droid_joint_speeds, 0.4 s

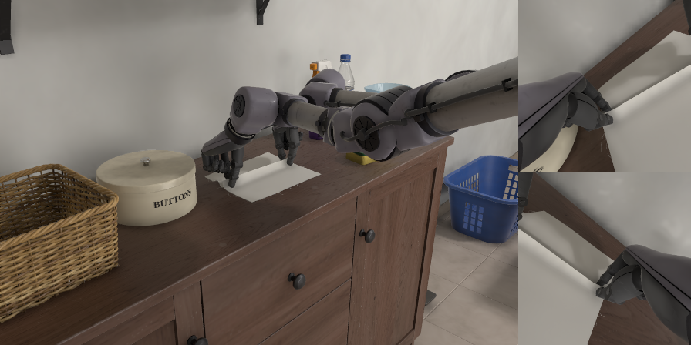R joints 55 -16 33 -19 -52 17, 746 -95 16, 0 0 -100, 100 1 0, 0, tips 15 37 125, 21 51 126, 5 44 74, -11 41 66, -27 37 60. L joints 56 -16 30 -20 -51 19, 749 94 16, 0 0 -100, -100 -1 0, 0, tips 14 -37 125, 21 -51 126, 5 -44 74, -11 -40 66, -27 -37 59. Torso joints 382. Base. Camera -19 726 449, 67 -63 -39, -69 -72 -2

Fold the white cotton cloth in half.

[0.00, 0.00, 0.01, 0.00, 0.00, 0.00, 1.00, 0.005, 0.027, -0.011, -0.001, -0.024, -0.011, 0.000, -0.001, -0.009, 0.000, 0.000, -0.008, 0.000, -0.001, -0.006, -0.01, 0.00, 0.04, 0.00, -0.02, -0.01, 1.00, 0.003, -0.020, -0.007, -0.002, 0.022, -0.008, 0.000, 0.000, -0.008, 0.000, -0.001, -0.007, 0.000, 0.002, -0.006, 0.000, 0.000, 0.000, 0.000]
